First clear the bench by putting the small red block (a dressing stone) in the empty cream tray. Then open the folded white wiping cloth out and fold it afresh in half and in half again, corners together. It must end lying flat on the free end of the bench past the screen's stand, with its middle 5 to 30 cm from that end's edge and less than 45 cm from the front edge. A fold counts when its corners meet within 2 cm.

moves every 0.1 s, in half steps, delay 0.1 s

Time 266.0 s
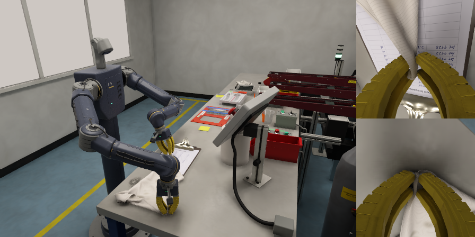C522 R484698462497600500400497497004e405615483 L483689571531594485415534541001e493644661

hold
hold
hold
hold
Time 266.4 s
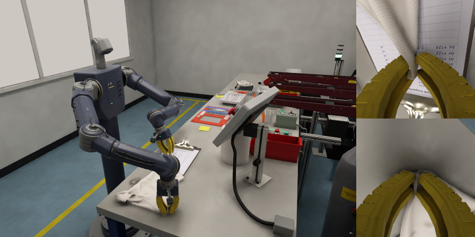C522 R484698462497600500400497497004e405615483 L483689571531594485415534541001e493644661

hold
hold
hold
hold
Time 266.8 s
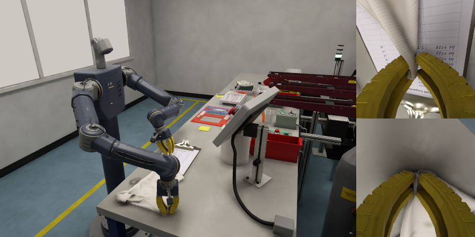C522 R484698462497600500400497497004e405615483 L483689571531594485415534541001e493644661

hold
hold
hold
hold
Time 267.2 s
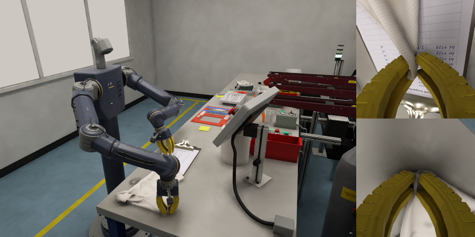C522 R484698462497600500400497497004e405615483 L483689571531594485415534541001e493644661

hold
hold
hold
hold
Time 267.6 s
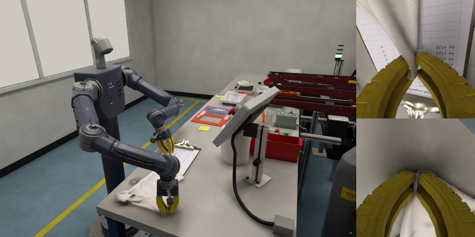C522 R484698462497600500400497497004e405615483 L483689571531594485415534541001e493644661

hold
hold
hold
hold
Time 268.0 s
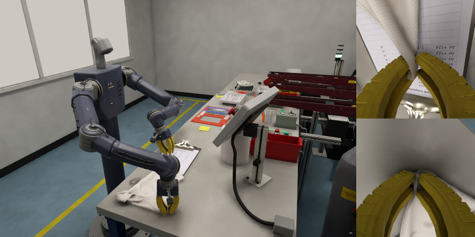C522 R484698462497600500400497497004e405615483 L483689571531594485415534541001e493644661

hold
hold
hold
hold
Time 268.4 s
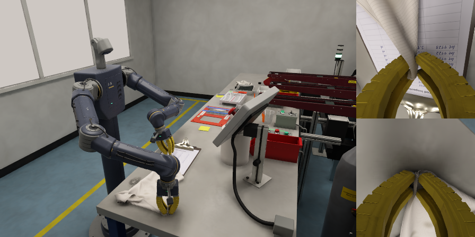C522 R484698462497600500400497497004e405615483 L483689571531594485415534541001e493644661

hold
hold
hold
hold
hold
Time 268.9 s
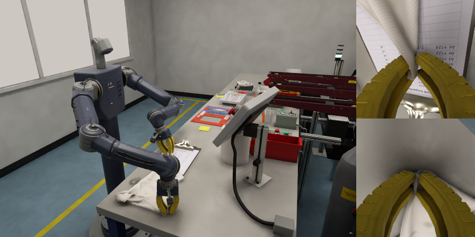C522 R484698462497600500400497497004e405615483 L483689571531594485415534541001e493644661

hold
hold
hold
hold
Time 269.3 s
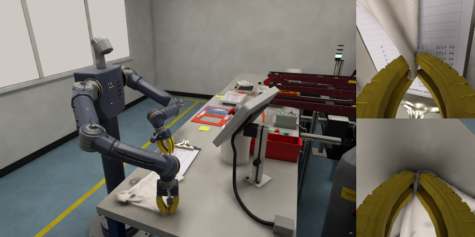C522 R484698462497600500400497497004e405615483 L483689571531594485415534541001e493644661

hold
hold
hold
hold
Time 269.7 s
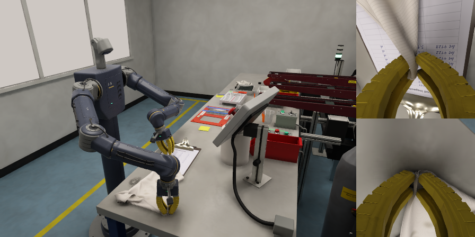C522 R484698462497600500400497497004e405615483 L483689571531594485415534541001e493644661

hold
hold
hold
hold
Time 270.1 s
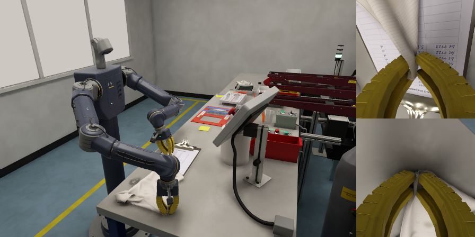C522 R484698462497600500400497497004e405615483 L483689571531594485415534541001e493644661

R500502500500500500516
hold
R500500500
hold
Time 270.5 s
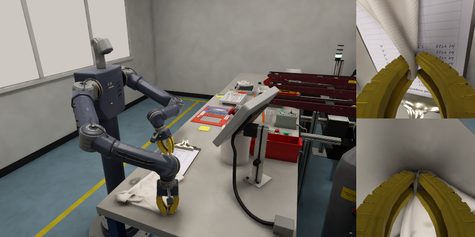C522 R484698462497600500400496497004e405615483 L483689571531594485415534541001e493644661

hold
hold
hold
R502504501
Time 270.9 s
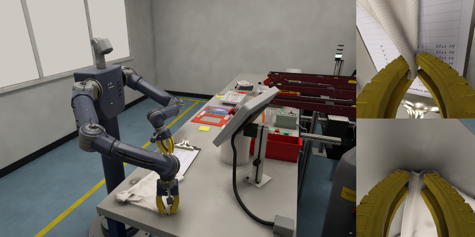C522 R484698462497600500400497497021e405615483 L483689571531594485415534541001e493644661

R503502499
R504502500
hold
R504502502
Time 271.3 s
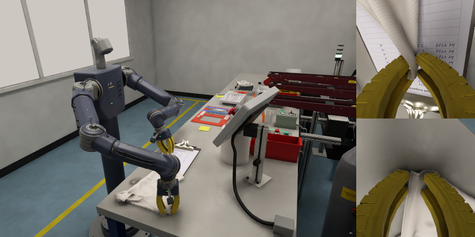C522 R484698462496600500400496497022e406615483 L483689571531594485415534541001e493644661

R505504502
hold
R501504503
hold
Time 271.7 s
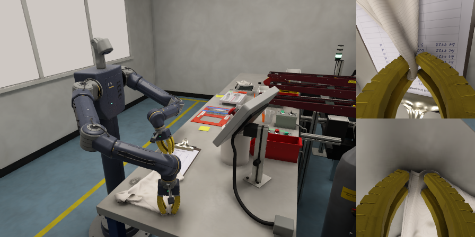C522 R485698462496600499400496497022e406615484 L483689571531594485415534541001e493644661

hold
hold
hold
hold
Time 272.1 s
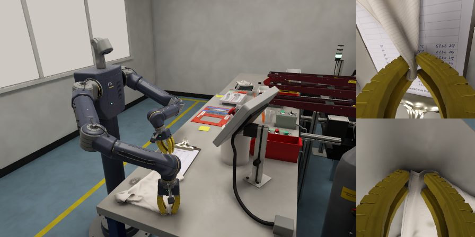C522 R485698463497600499400497497022e406615484 L483689571531594485415534541001e493644661

hold
hold
hold
hold
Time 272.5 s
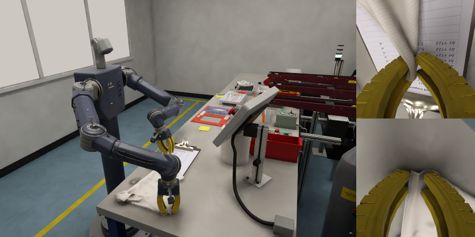C522 R485698463497600499400497497022e406615484 L483689571531594485415534541001e493644661

hold
hold
hold
hold
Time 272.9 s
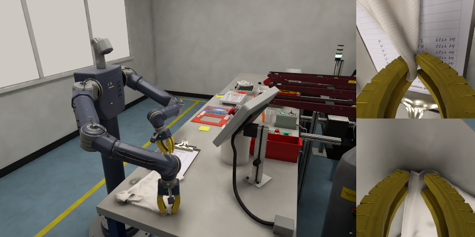C522 R485698463497600499400497497022e406615483 L483689571531594485415534541001e493644661

hold
hold
hold
hold
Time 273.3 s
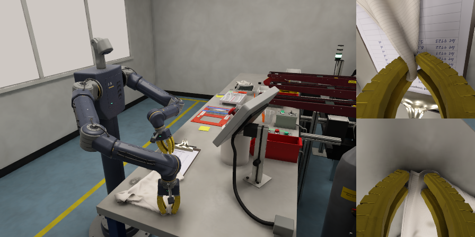C522 R485698463497600499400497497022e406615483 L483689571531594485415534541001e493644661

hold
hold
hold
hold
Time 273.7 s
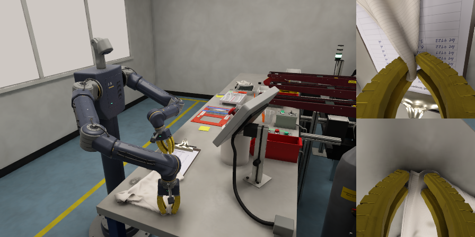C522 R485698463497600499400497497022e406615483 L483689571531594485415534541001e493644661

hold
hold
hold
hold
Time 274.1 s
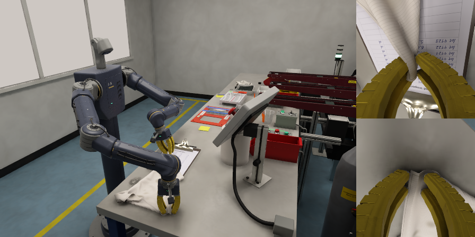C522 R485698463497600499400497497022e406615483 L483689571531594485415534541001e493644661

hold
hold
hold
hold
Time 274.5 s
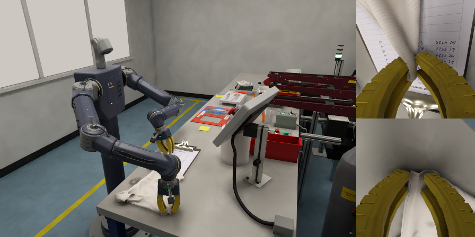C522 R485698463497600499400497497022e406615483 L483689571531594485415534541001e493644661

hold
hold
hold
hold
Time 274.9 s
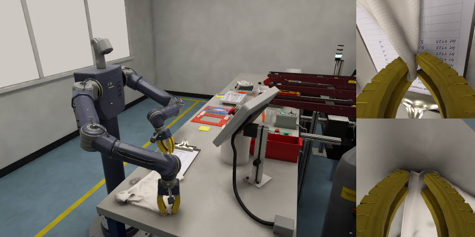C522 R485698463497600499400497497022e406615483 L483689571531594485415534541001e493644661

hold
hold
hold
R499504502500500500490
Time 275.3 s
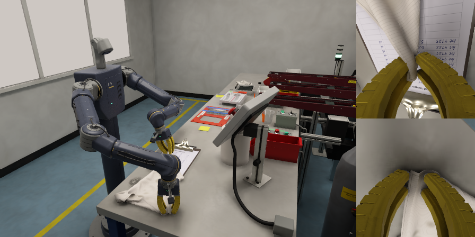C522 R485698463497600499400497497022e406615483 L483689571531594485415534541001e493644661

R499504502500500500490
R499504502502500501490
hold
R500504500500500500494
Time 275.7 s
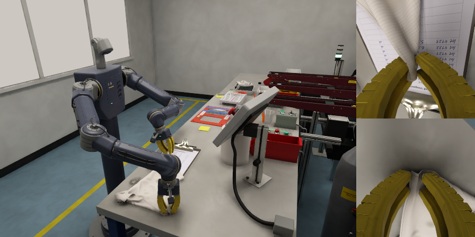C522 R485698463496600500400496497015e406615484 L483689571531594485415534541001e493644661

hold
hold
hold
hold
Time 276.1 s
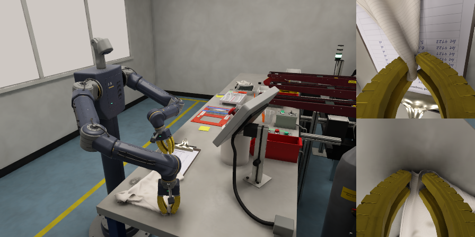C522 R485698463496600500400496497014e406615484 L483689571531594485415534541001e493644661

hold
R500502500500500500494
R500502500500500500494
R500502500
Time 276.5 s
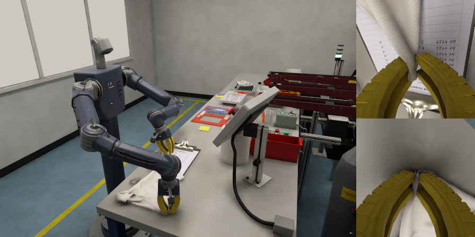C522 R485698463496600500400496497004e407615484 L483689571531594485415534541001e493644661

hold
hold
hold
hold
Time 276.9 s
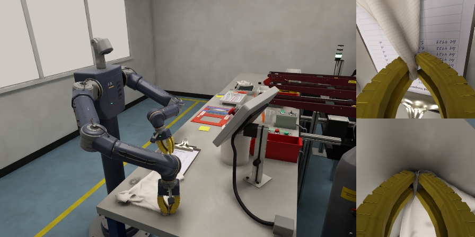C522 R485698463496600500400496497004e407615484 L483689571531594485415534541001e493644661

hold
hold
hold
hold
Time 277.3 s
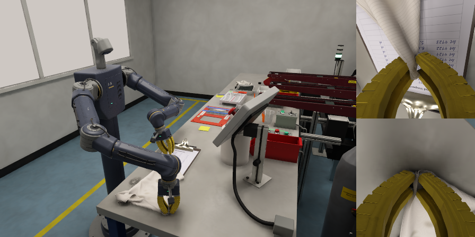C522 R485698463496600500400496497004e406615484 L483689571531594485415534541001e493644661

hold
hold
hold
hold
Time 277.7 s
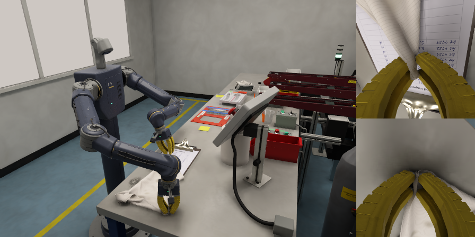C522 R485698463496600500400496497004e406615484 L483689571531594485415534541001e493644661

hold
hold
hold
hold
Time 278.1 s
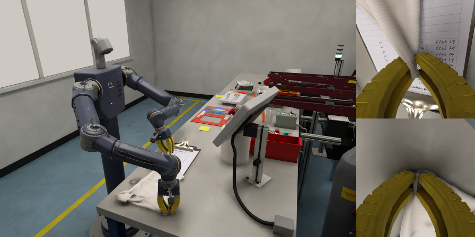C522 R485698463496600500400496497004e406615484 L483689571531594485415534541001e493644661

hold
hold
hold
hold
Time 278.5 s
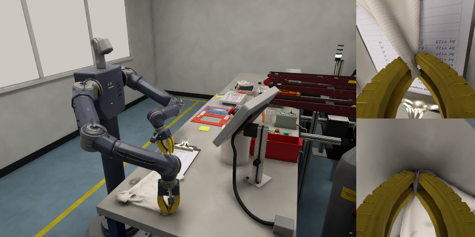C522 R485698463496600500400496497004e406615484 L483689571531594485415534541001e493644661

hold
hold
hold
hold
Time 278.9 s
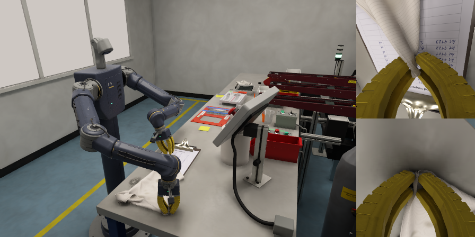C522 R485698463496600500400496497004e406615484 L483689571531594485415534541001e493644661

hold
hold
hold
hold
hold
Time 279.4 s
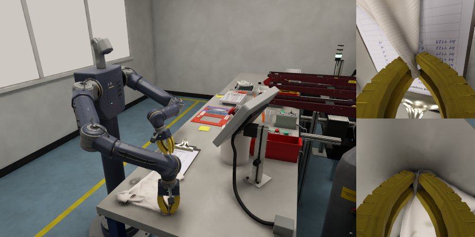C522 R485698463496600500400496497004e406615484 L483689571531594485415534541001e493644661

hold
hold
hold
hold
